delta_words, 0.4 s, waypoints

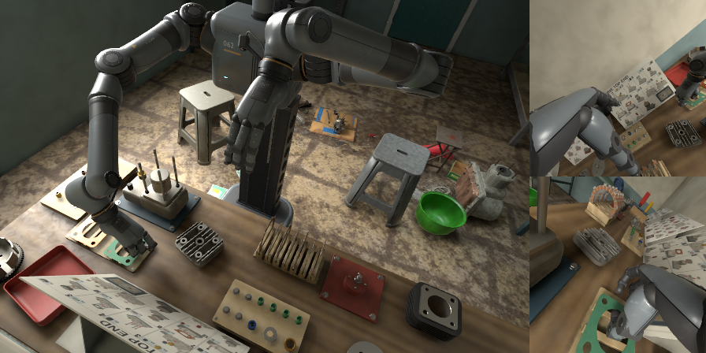R -288 821 473, 0 100 0, 87 0 -49, 18, tips 17 23 107, 26 70 109, 6 44 75, -13 40 67. L 4 417 487, 0 100 0, 43 0 90, 96, tips 17 13 122, 29 -106 123, 6 -107 125, -18 -107 121. Base. Camera 832, 7 72 69, 100 -9 0

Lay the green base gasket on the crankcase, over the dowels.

R right 8 down 13 near 4t500500500i500500499m500500500r500500500 L right 0 B500500500
